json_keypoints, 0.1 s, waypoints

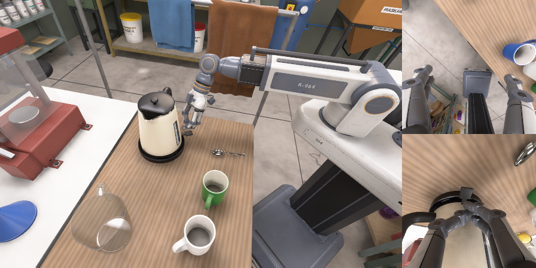R 457 -502 82, 42 12 -90, -3 99 12, 0, tips 0 0 142, 12 -2 144, -12 -2 144. L 684 170 233, 0 0 -100, 0 -100 0, 126, tips 0 75 145, 12 -74 147, -12 -74 147. Camera 733 -58 621, -41 -53 -74, -83 55 7
{"right": {"points": [406.5, -516.6, 189.4, 457.7, -512.4, 80.5, 457.2, -492.5, 82.9], "thumb": [0.0, -0.3, 141.5], "index": [11.5, -2.2, 143.6], "middle": [-11.5, -1.9, 143.9]}, "left": {"points": [683.8, 169.5, 352.6, 683.6, 96.5, 232.5, 683.6, 242.6, 232.6], "thumb": [0.0, 75.2, 145.4], "index": [11.5, -74.1, 146.5], "middle": [-11.5, -74.1, 146.5]}}

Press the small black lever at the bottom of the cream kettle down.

{"right": {"points": [408.3, -517.3, 181.5, 459.4, -513.5, 72.6, 458.9, -493.6, 74.9], "thumb": [0.0, 19.7, 127.6], "index": [11.5, -20.1, 132.2], "middle": [-11.5, -20.1, 132.2]}, "left": {"points": [683.6, 170.0, 352.3, 683.5, 97.0, 232.3, 683.5, 243.1, 232.3]}}
